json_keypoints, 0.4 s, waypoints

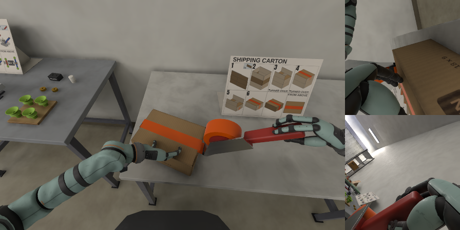R 318 -267 313, 36 73 -58, 24 53 82, 16, tips 13 24 104, 22 52 105, 3 54 106. L 386 21 114, 75 -35 -56, 40 92 -5, 81, tips 13 11 103, 17 -86 105, 3 -90 105. Base. Head 0 45. Camera 118 -2 619, 64 0 -77, 0 -100 0
{"right": {"points": [275.2, -354.8, 382.7, 314.2, -276.5, 298.6, 322.7, -257.5, 328.0], "thumb": [12.8, 24.1, 104.1], "index": [22.2, 51.6, 105.4], "middle": [3.1, 53.9, 105.9]}, "left": {"points": [296.4, 63.3, 181.2, 405.9, 66.9, 111.0, 366.2, -25.4, 116.3], "thumb": [12.6, 11.5, 102.9], "index": [17.4, -85.7, 105.0], "middle": [3.4, -89.6, 105.4]}, "base": [0.0, 0.0, 0.000], "head": [-0.001, 0.781]}

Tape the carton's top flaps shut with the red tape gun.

{"right": {"points": [267.2, -375.2, 338.4, 309.7, -286.9, 268.3, 314.1, -277.1, 286.6], "thumb": [19.0, 53.2, 91.5], "index": [16.2, 29.5, 94.4], "middle": [4.2, 40.2, 98.5]}, "left": {"points": [297.0, 64.2, 175.1, 404.1, 64.8, 104.3, 368.5, -19.2, 108.6], "thumb": [26.6, 3.5, 104.9], "index": [24.4, -73.6, 107.0], "middle": [2.8, -89.3, 105.7]}, "base": [0.0, 0.1, 0.000]}
